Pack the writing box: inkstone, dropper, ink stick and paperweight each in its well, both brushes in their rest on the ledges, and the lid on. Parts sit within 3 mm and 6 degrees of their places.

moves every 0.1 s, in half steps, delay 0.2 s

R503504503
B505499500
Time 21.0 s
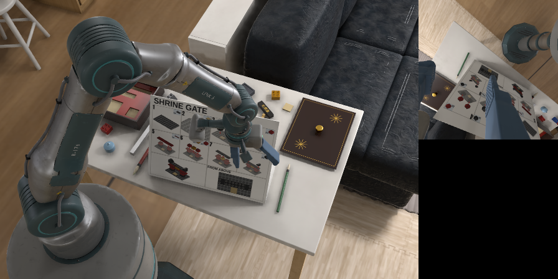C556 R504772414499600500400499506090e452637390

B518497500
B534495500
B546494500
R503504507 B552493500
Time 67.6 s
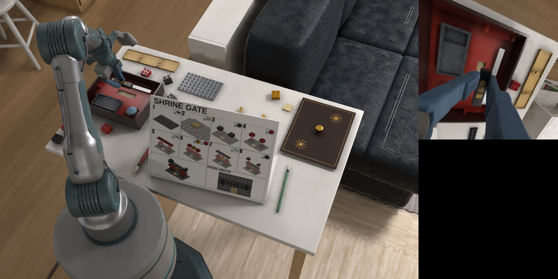C556 R393824542508598518540480589019e399696464

R505522502
R505538502499500503500
R503548501
R503550501
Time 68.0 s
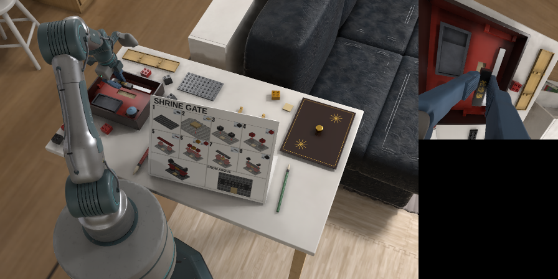C556 R393827542507598518540481589019e399698466

R503542501
R503530503
R502518504
hold
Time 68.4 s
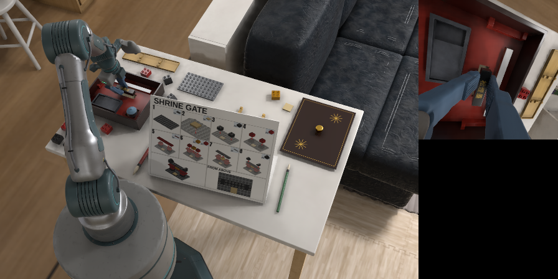C556 R393836542507598518541481589019e399702470

hold
R503502501
hold
hold
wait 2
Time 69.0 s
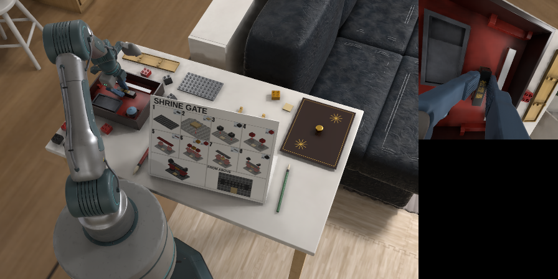C556 R393838542507598518541481589019e399703470

R503504501
R503508501
hold
R502508504
R502508504
R501510502
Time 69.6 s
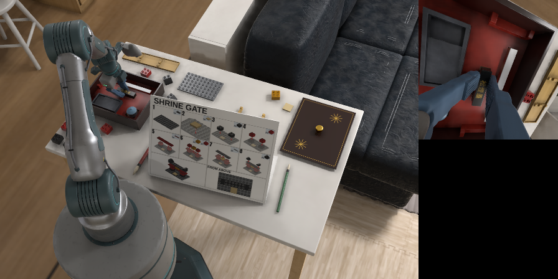C556 R393838542507598518541481589019e399703471

R503508501
R503508501
hold
hold
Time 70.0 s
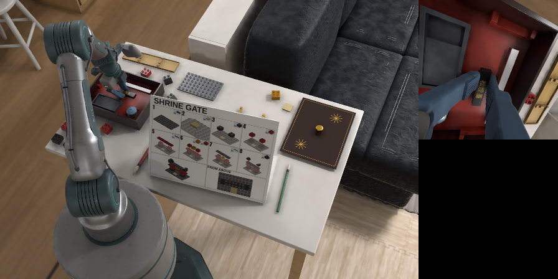C556 R393840542507598518541481589019e399704471

R503502503
hold
hold
R501502502
hold
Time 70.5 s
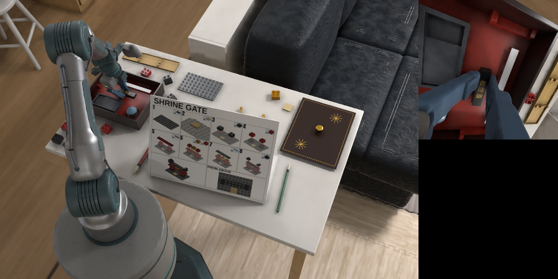C556 R393840542507598518541481589019e399704471

hold
R503502503500498500514
R503502503500498500504
R502502504500500500500
R502500505
R503496503
R503488501
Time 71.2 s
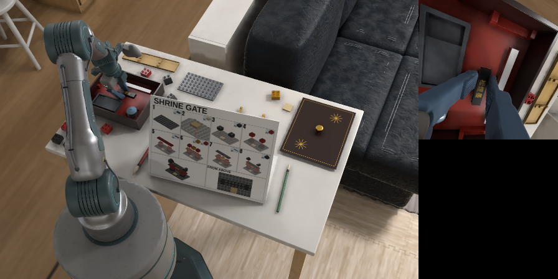C556 R393839542507598518540480589023e399704471

R503472501
R503454503
R508438508
R515432515498500501540
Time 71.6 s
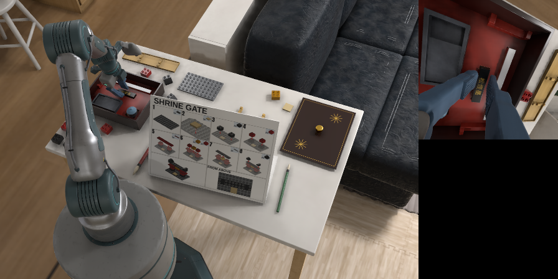C556 R393835542507598518540480589023e399700468

R531442535496500502540
R547456551496498500540
R562472566496498500539
R570482574496498500500
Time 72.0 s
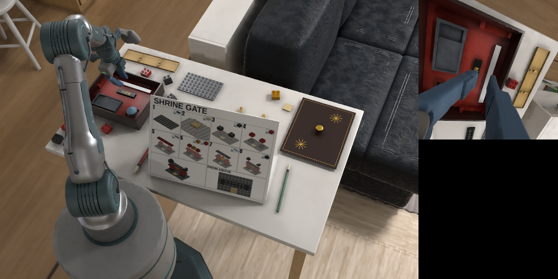C556 R397821547506598517540482590035e403698466

R572492579496500502500
R572500579496498502500
R572506579496498502500
R572512579497498499500
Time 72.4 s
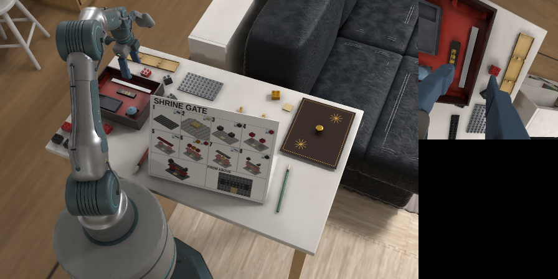C556 R411817562505599514539485591065e410707474

R571524576497498499500
R567536571497498499500
R556548563498500501500
R544554550498500501500
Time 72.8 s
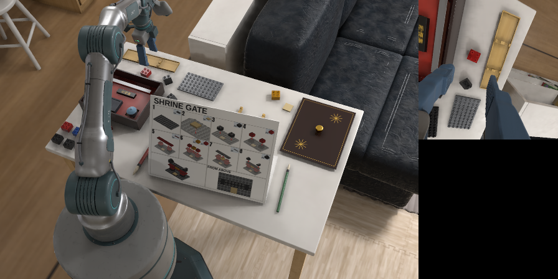C556 R426820577504599510537489592065e418725485

R525546533
R513534518
R506518508
hold
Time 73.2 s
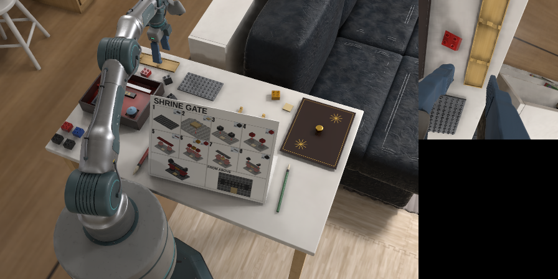C556 R433830585504600509537491592065e421740491

hold
hold
R501512506
R499524507
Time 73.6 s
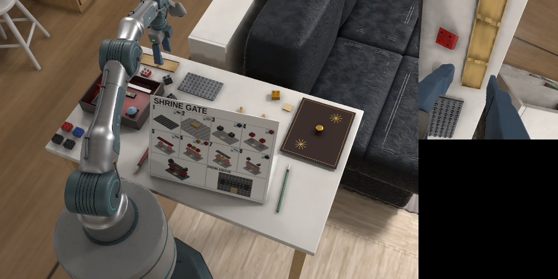C556 R434831585504599509537490592065e422741491

R499540507
R501548506
R500548504
R502542504
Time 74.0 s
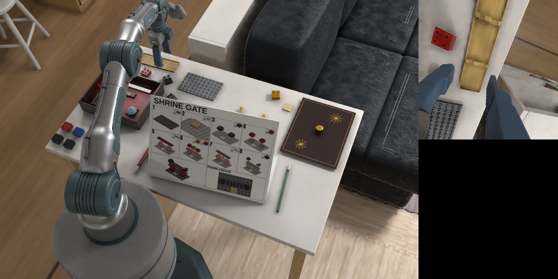C556 R433836586504599509537490592065e421745492

R502528504
R502518504
R501508502
hold
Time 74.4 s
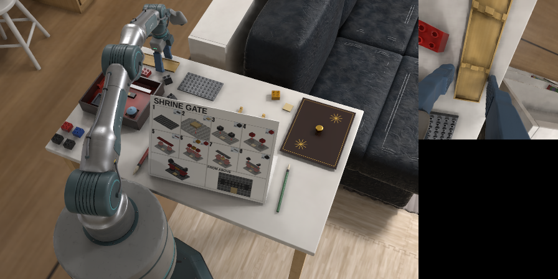C556 R433843586504599509537490592065e421748493

R501502502
hold
R502504504500500500460
R503504503500500500460
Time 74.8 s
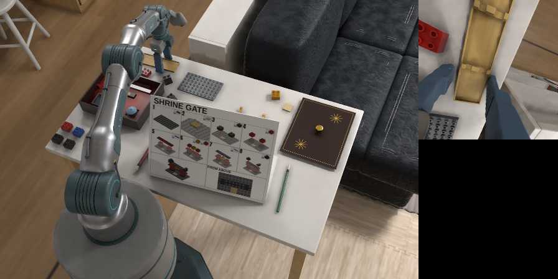C556 R433843586504599509537490592065e421747493

R503504501500500500460
R502504504500500500460
R502504504500500500490
R502504504500500500490
